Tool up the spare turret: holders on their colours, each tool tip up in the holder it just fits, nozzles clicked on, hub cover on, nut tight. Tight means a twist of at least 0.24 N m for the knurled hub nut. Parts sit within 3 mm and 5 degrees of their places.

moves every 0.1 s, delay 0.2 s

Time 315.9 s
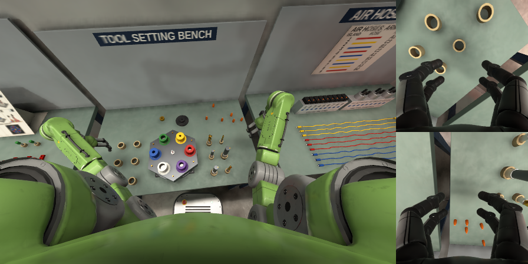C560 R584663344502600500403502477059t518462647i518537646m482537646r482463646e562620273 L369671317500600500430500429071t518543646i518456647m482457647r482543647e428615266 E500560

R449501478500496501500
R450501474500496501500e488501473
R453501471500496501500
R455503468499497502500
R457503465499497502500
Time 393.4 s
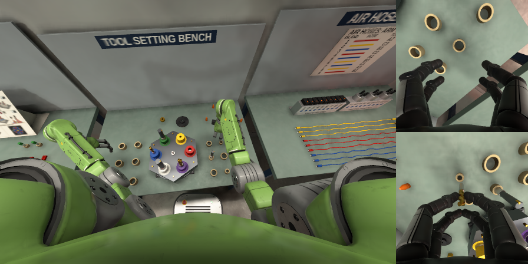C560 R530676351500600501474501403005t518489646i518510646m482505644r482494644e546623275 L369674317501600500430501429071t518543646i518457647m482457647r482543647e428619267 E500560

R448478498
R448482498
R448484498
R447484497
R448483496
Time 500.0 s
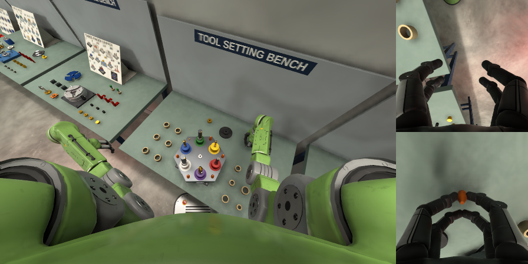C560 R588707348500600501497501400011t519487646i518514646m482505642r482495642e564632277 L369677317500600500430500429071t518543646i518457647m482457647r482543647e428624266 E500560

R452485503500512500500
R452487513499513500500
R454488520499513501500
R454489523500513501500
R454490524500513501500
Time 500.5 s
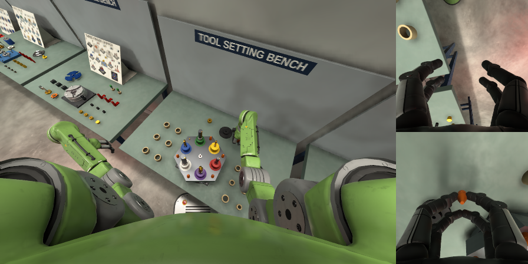C560 R562697352501600501473501404011t519487646i518514646m482505642r482495642e555632275 L369678317501600500430501429071t518543646i518457647m482457647r482543647e428624267 E500560

R455490525500513501500
R456489526500513501500
R457490525501513501500
R456490523501513501500
R455490519500513501500
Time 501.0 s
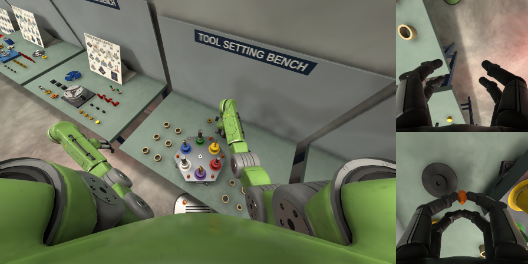C560 R537692366501600501450501413011t519487646i518514646m482505642r482495642e547626289 L369678317501600500430501429071t518543646i518457647m482457647r482543647e428624266 E500560

R453489515500513500500
R451489507501513500500
R450489498501513501500
R451490486501513501500
R454491477501513501500
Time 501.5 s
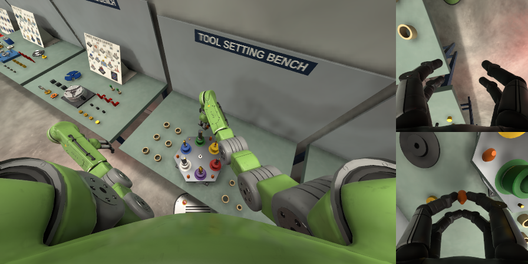C560 R513688373502600500432501427011t519487646i518514646m482505642r482495642e537620298 L369678317501600500430500429071t518543646i518457647m482457647r482543647e428624266 E500560

R459491471500513501500
R464492468500512501500
R473496471500510501500
R483502476499508500500
R491510485
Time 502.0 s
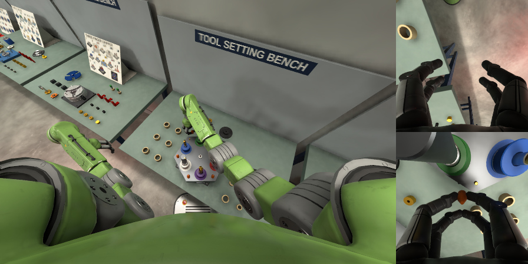C560 R490683360501600501417502445011t519487646i518514646m482505642r482495642e528621292 L369678317501600500430501429071t518543646i518457647m482457647r482543647e429624266 E500560

R498516493
R501511498500501501500
hold
hold
hold
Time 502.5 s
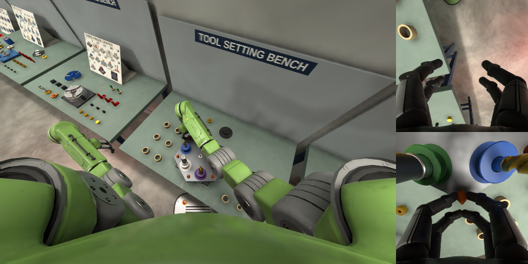C560 R486689354501600500413501450011t519487646i518514646m482505642r482495642e527624288 L369678317501600500430501429071t518543646i518457647m482457647r482543647e429624266 E500560

hold
hold
hold
R502499499
hold
hold
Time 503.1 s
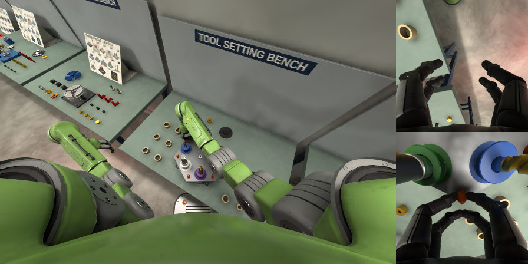C560 R486688355501600500413501450011t519487646i518514646m482505642r482495642e527624288 L369678317501600500430501429071t518543646i518457647m482457647r482543647e429624266 E500560

hold
R502501498
R503503497
R502505498
R500505500
R500503501
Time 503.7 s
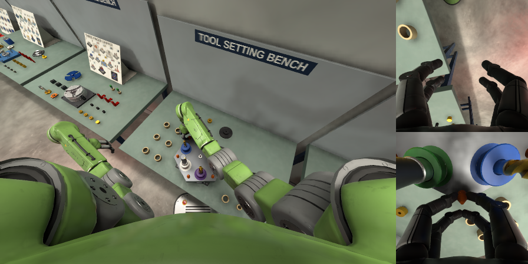C560 R487690354501600500413501450011t519487646i518514646m482505642r482495642e527625287 L369678317501600500430501429071t518543646i518457647m482457647r482543647e429624266 E500560

R501501500
hold
hold
R501505499
R501508499
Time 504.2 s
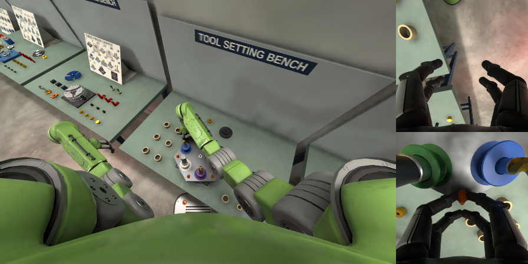C560 R487691355501600500413501450011t519487646i518514646m482505642r482495642e527625288 L369678317501600500430501429071t518543646i518457647m482457647r482543647e428624267 E500560

R502510499
R502511499
hold
hold
R501501499
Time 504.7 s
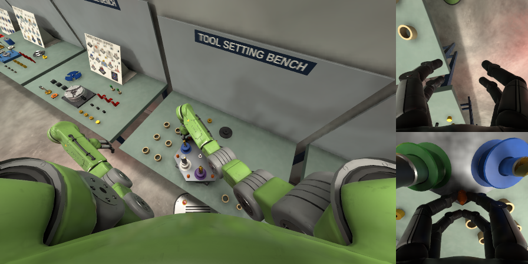C560 R487693355501600500413501450011t519487646i518514646m482505642r482495642e527625289 L369677318501600500430501429071t518543646i518457647m482457647r482543647e428624267 E500560

R502497499
R501497499
Ri501466480
R501497499
hold
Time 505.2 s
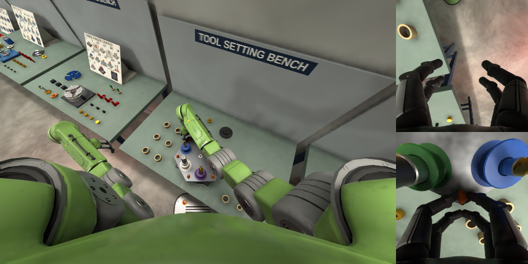C560 R487693354501600500413501450011t519487646i518514646m482505642r482495642e527625287 L369678317501600500430501429071t518543646i518457647m482457647r482543647e429624266 E500560

Rt500517492i501473486m500483490r500517490
R501498500t500506497i500490496m500494497r500506497
R501499500t500499500i500501500m500501500r500499500
R501498500t500499500i500501500m500501500r500499500
R501495500t500498500i500501500m500501500r500499500
R502485501t500498500i500501500m500502500r500498500
R504477504t500494500i500504500m500507501r500493501
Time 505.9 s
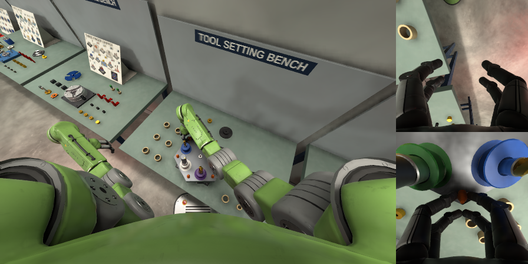C560 R487692354501600501413501450016t519485646i518517647m482507643r482493643e527625288 L369678317501600500430501429071t518543646i518457647m482457647r482543647e429624267 E500560

R512477511t500489500i500511499m500516502r500484502
R521482518t500484500i500515500m500521503r500478503
R531492525t500482501i500518500m500524503r500476503
R538500529t500485500i500516500m500521501r500480501
R543506527r500487500
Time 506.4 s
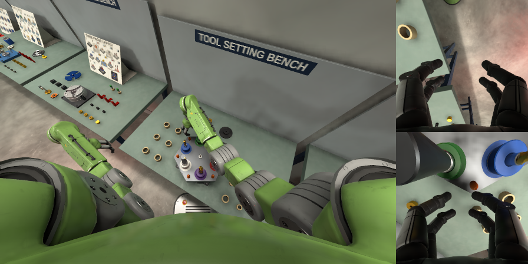C560 R493682361500600501413501450041t519471646i518528647m482524645r482476646e529623291 L369678317501600500430501429071t518543646i518457647m482457647r482543647e429624267 E500560

R545510522m500507500r500493500
R546512517
R547512514
R547513511r500499500
R548513508
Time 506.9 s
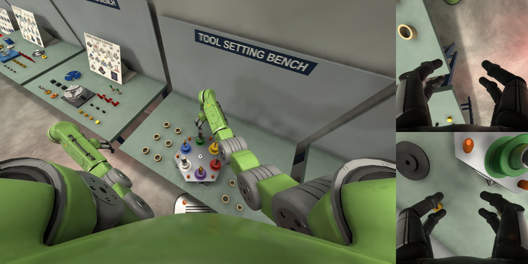C560 R519688375500600500413500450066t519459646i518541646m482541647r482459647e539620299 L369678317501600500430501429071t518543646i518457647m482457647r482543647e428624266 E500560

R549514503
R549514498
R548514494
R544516492
R532519492
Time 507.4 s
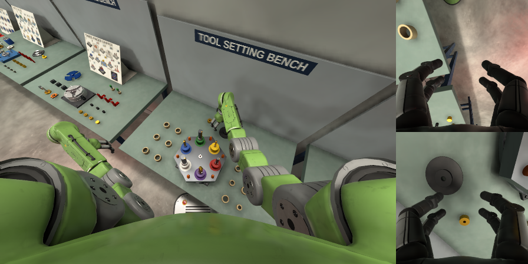C560 R543695377500600500413500450066t519459646i518541646m482541647r482459647e548622300 L369678317501600500430501429071t518543646i518457647m482457647r482543647e428624266 E500560

R519520493
R508512496
hold
hold
hold
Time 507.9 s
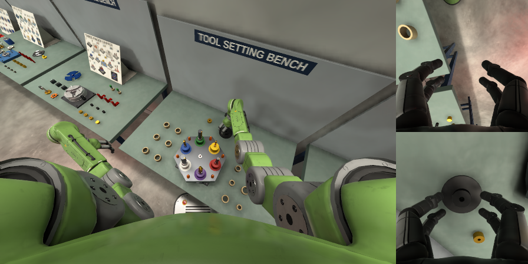C560 R555704374500600500413501450066t519459646i518541646m482541647r482459647e553624298 L369677317501600500430501429071t518543646i518457647m482457647r482543647e428624266 E500560

R501506499t500503500i500497500m500497500r500503500
R501513499t500508500i500492500m500492500r500508500
R500515499t500512500i500488500m500488500r500512500
R500513499t500512500i500488500m500488500r500512500
R500507499t500512500i500488500m500488500r500512500
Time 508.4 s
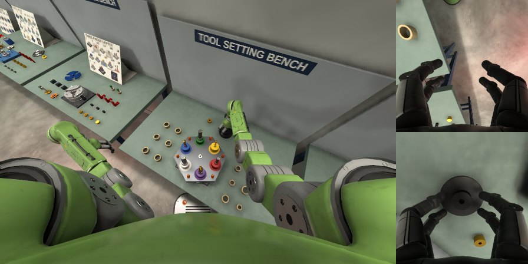C560 R555707374501600500413501450057t519464646i518537646m482537647r482463647e554624299 L369677317501600500430501429071t518543646i518457647m482457647r482543647e428624266 E500560

Rt500511500i500488500m500488500r500512500
Rt500510500i500488500m500488500r500512500
Rt500502499i500496499m500495499r500504499
Rt500508497i500487495m500488495r500513495
Rt500515493i500478490m500479490r500521490
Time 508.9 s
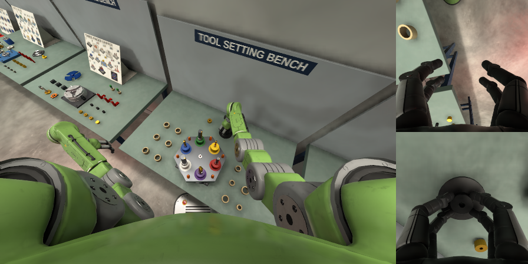C560 R555710374501600500413501450027t519479647i518522647m482521647r482479647e553624300 L369678317501600500430501429071t518543646i518457647m482457647r482543647e428624266 E500560

R501497500r500522491
R501489499r500520492
R501479498
R498467496t499514494i500478491m500480491r500521491
R496456494
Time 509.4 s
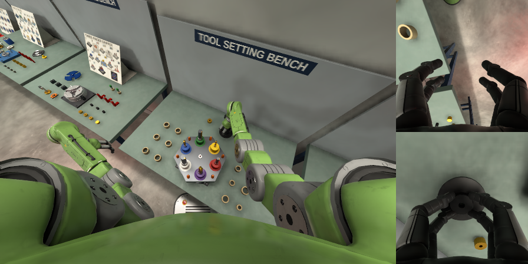C560 R555708374501600500413501450023t520481645i518520645m482518645r482481645e553624299 L369678317501600500430501429071t518543646i518457647m482457647r482543647e428624266 E500560

R492451489t499517493i500475489m500477490r500524490
R488450485t499519491i500472486m500474487r500527487
R484453480t499520491i500471486m500473487r500528486
R481455476
R478458473
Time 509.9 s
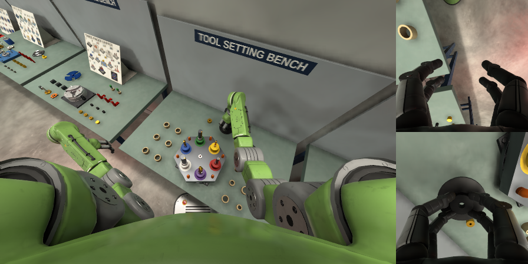C560 R550684369501600502413502450022t520481645i518519645m482518645r482482645e552626291 L369677317501600500430501429071t518543646i518457647m482457647r482543647e428624266 E500560

R476461472
R474464470
R472467468
R469470465
R468473463
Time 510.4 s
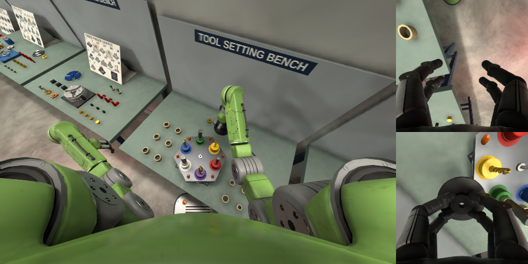C560 R538663354501600502413502450021t520482645i518519645m482518645r482482645e548624280 L369678317501600500430501429071t518543646i518457647m482457647r482543647e428624266 E500560

R467477462
R467483462
R467494462
R468506464
R472523468
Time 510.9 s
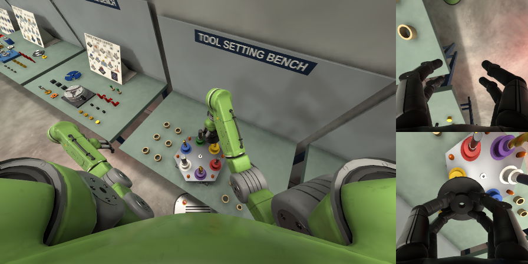C560 R520651335501600502413502450021t520482645i518519645m482517645r482482645e545618267 L369678317501600500430501429071t518543646i518457647m482457647r482543647e428624267 E500560

R478537474
R486546483
R492547491
R496541495
R499531497
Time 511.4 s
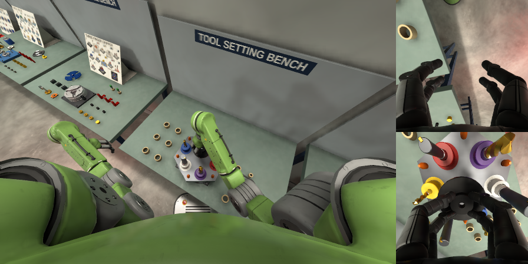C560 R507671321501600500413501450021t520482645i518519645m482517645r482482645e545633258 L369678317501600500430501429071t518543646i518457647m482457647r482543647e428624267 E500560

R500516498
Ri501471486m501473487r501528487
R501499499
hold
Rt498520491i501471486m501473488r501528487
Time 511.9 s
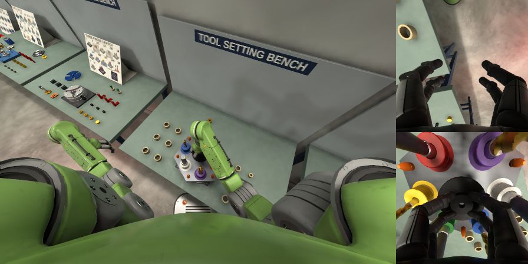C560 R506680321501600500413501450021t520482645i518519645m482517645r482482645e546637256 L369678317501600500430501429071t518543646i518457647m482457647r482543647e428624267 E500560

R501503499i501471486m501474488r501528487
R500508499i501471486m501474488r501528487
R500511499i501471486m501473487r501528487
R501512499i501471486m501473487r501527487
R501513498i501471486m501473487r501527487
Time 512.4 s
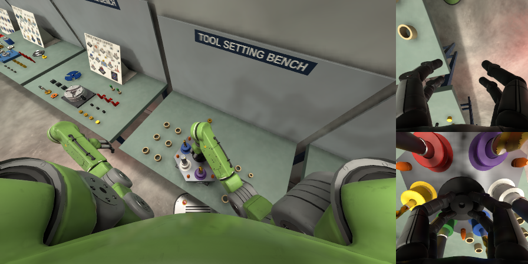C560 R506683321501600500413501450021t520482645i518519645m482517645r482482645e546638256 L369678317501600500430501429071t518543646i518457647m482457647r482543647e428624267 E500560

R500513498i501471486m502473487r501528487
R500512498i502471486m502473487r502528487
R501511498i502471486m502473487r502527487
R502509499i502471486m502473487r502527487
R501506499i502471486m502473488r502528487
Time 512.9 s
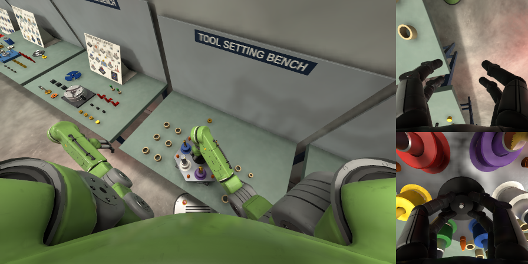C560 R506690320501600500413501450021t520482645i518519645m482517645r482482645e547640255 L369678317501600500430501429071t518543646i518457647m482457647r482543647e428624267 E500560

Ri502471486m502473488r502528487
Ri502471486m502474487r502528487
Ri502471486m502473487r502528487
Ri502471486m502473487r502528487
Rt499515494i501478490m501479491r501521491 L503498500i500501500m500501500
Rt499505499i501492498m501493498r501508498 L511494503500501500500
Rt500499500i500501500m500501500r500499500 L522491506501503501500
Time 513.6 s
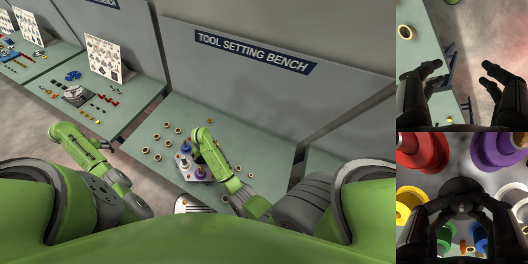C560 R506692320501600500413501450021t520482645i518519645m482517645r482482645e547640255 L369678317501600500430501429071t518543646i518457647m482457647r482543647e428624267 E500560

R502499499t500499500i500501500r500499500 L535492511501505501500
R502496499t500499500i500502500m500502500r500499500 L546495515501506501500
R502483500t500498500i500502500m500502500r500499500 L552498518501506501500
R502468500t499494500i500505500m500506500r500495500 L554500520502506500500
R507457502t499487501i500512501m500513501r500488501 L553501520502507500500
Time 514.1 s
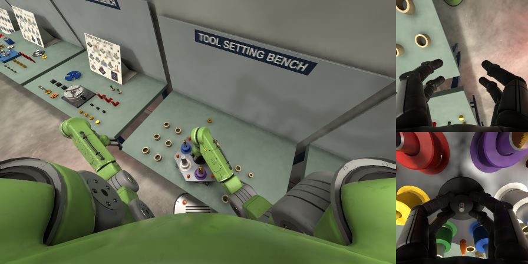C560 R506691320501600500413501450026t520479646i518521645m482520645r482479646e547640255 L383675322499600501425500434070t518543646i518457647m482457647r482543647e436624264 E500560

R514452504t499483501i500517501m500518501r500482501 L553501519502507500500
R524453507t499485501i500515501m500516501r500484501 L553500518502507500500
R533458510 L553499518502507500500
R540466511i500505500 L553500518502506500500
R546474511 L552501518502506500500
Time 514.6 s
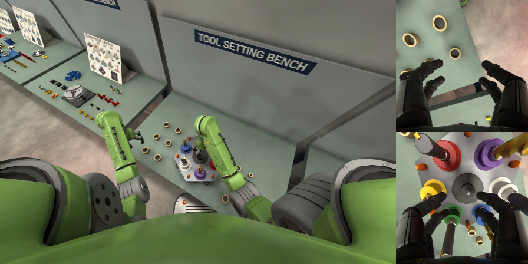C560 R512669323500600501413501450058t519462647i518537647m482536647r482464647e546633257 L412675333497600504417500444070t518543646i518457647m482457647r482543647e447625260 E500560

R551482511 L552501520502507500500e507503507
R554489510r500499500 L551500521502507500500
R555494509 L552500521502507500500
R555498507 L552501519502507500500
R555500504 L551501518502507500500
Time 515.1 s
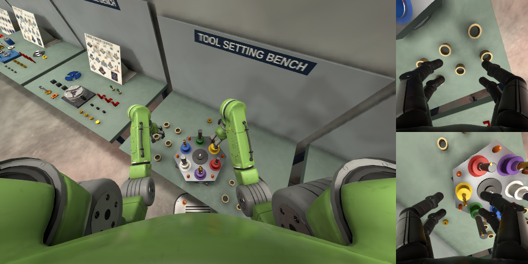C560 R537657329500600501413500450066t518459647i518541647m482541647r482459647e550623258 L440675344496600508411500454070t518543646i518457647m482457647r482543647e451626263 E500560

R555502501 L551500517502507500500
R556503498 L551500517502507500500
R556504495 L551501517502506499500
R556505492 L551500517502506499500
R555507489 L552500517502507500500
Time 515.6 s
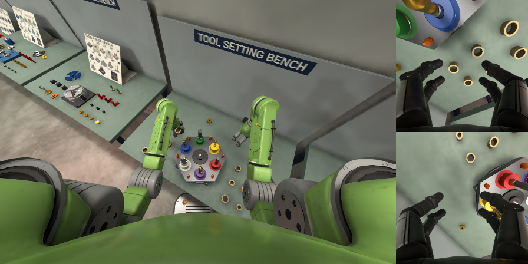C560 R566657331500600500413500450067t518459647i518541647m482541647r482459647e554621259 L468676355495599511406499466070t518543646i518457647m482457647r482543647e458624271 E500560

R554509487 L551500518502507500500
R553511486 L550501518502507499500
R552513483 L548501517503507499500
R549516481 L545501516503506500500
R537518485 L537504513502505500500
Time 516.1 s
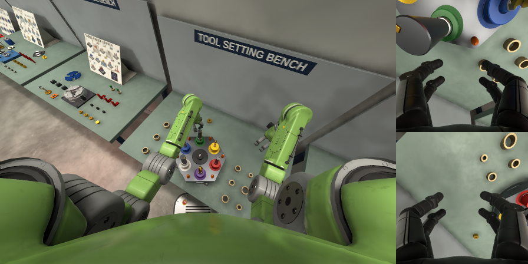C560 R596662326500600501413500450067t518459647i518541647m482541647r482459647e560622261 L497677365497599514402500478070t518543646i518457647m482457647r482543647e469620283 E500560

R523518490 L526506509502504499500
R510511494 L512505504
R502503497
hold
Re496476496
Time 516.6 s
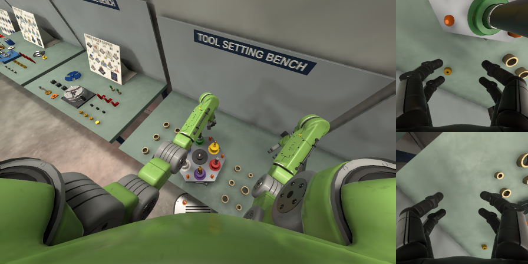C560 R613670319500600500413500450067t518459647i518541647m482541647r482459647e564625261 L514680371497598517401500486070t518543646i518457647m482457647r482543647e477616290 E500560

hold
hold
L500500501
R498499499
hold
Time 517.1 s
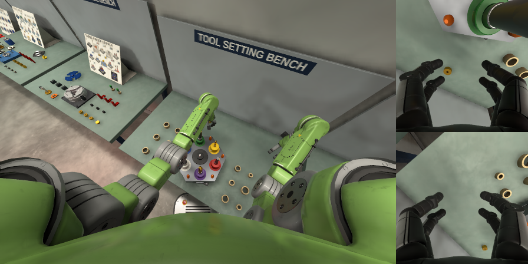C560 R613671319501600500413501450067t518459647i518541647m482541647r482459647e565625261 L514680371498598518401500486070t518543646i518457647m482457647r482543647e478616291 E500560

R498499499
hold
hold
B501502498
B505509490
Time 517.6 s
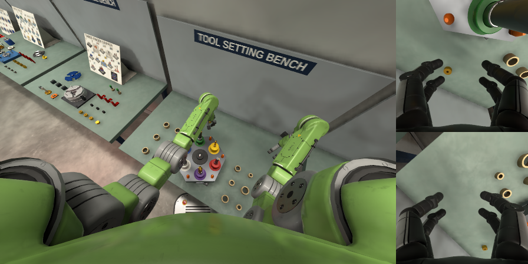C560 R613671319501600500413501450067t518459647i518541647m482541647r482459647e565625261 L514680371498598518401501486070t518543646i518457647m482457647r482543647e478616291 E500560

B509520480
B514530469
B519538460
B523546453
B526551447
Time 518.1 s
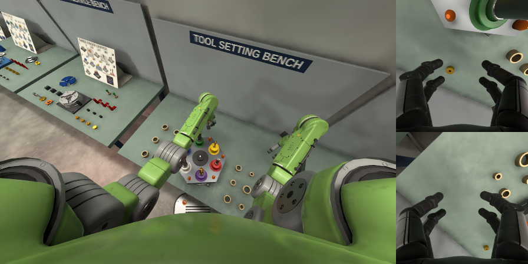C560 R611671320500600501413501450067t518459647i518541647m482541647r482459647e560626262 L512680372498598518401500486070t518543646i518457647m482457647r482543647e474616293 E500560

B529555441
B530557439
B531558438
B530556440
B528554443
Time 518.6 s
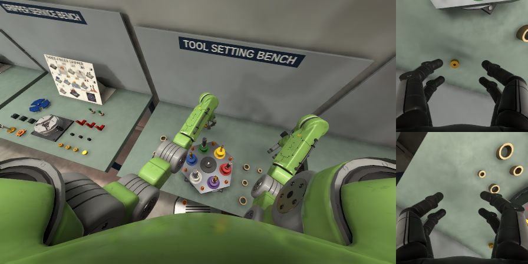C560 R613671320501600500413501450067t518459647i518541647m482541647r482459647e563626262 L514680372498598518401501486070t518543646i518457647m482457647r482543647e476616294 E500560

B525550448
B522543454
B518535463
B513526472
B508516482
